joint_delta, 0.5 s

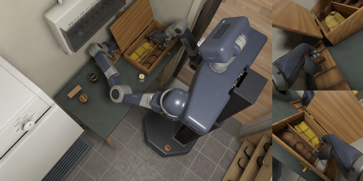R joints 29 14 -29 127 12 -109 -1, 392 -188 958, -11 -2 -99, 98 17 -11, 51, tips 21 40 124, 21 106 124, 4 107 125, -13 107 122, -28 103 103. L joints 9 63 -53 37 80 -70 -73, 622 31 877, 6 -1 -100, -8 100 -1, 36, tips 15 -21 124, 21 -73 126, 4 -72 125, -13 -73 122, -27 -76 110. Torso joints 610. Base. Camera 65 541 2120, 20 -30 -93, -79 -61 3

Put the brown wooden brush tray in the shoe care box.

Rt500500500i500500500m499499500r500500500l500501500 L498500499493503504495499t500499500i500502499m500502500r500502500l500501500 B500500500
